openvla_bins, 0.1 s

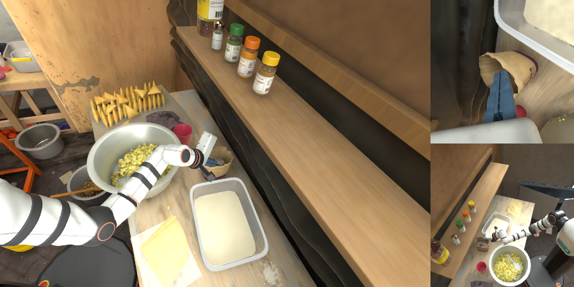R -10 77 773, 51 20 84, -42 91 4, 0. Camera 775, 12 -64 -76

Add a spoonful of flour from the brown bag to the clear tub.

128 129 126 136 133 127 1
